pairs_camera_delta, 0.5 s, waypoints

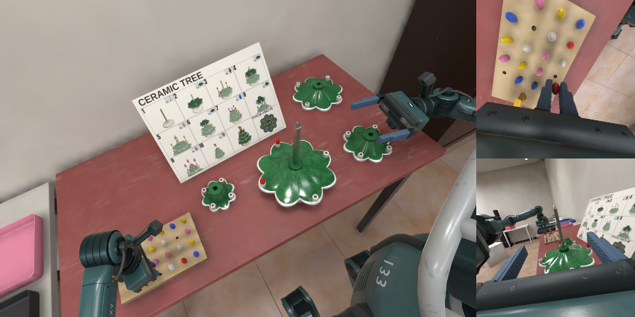R 329 -94 639, -96 25 -12, -27 -78 57, 110. L -215 281 635, 15 55 82, 58 63 -52, 14. Base. Camera 1518, -15 -55 -82

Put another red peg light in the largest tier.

L: position x=+68 y=-56 z=-28 rotation rx=+0.0 ry=+0.0 rz=-0.1 grip=-4
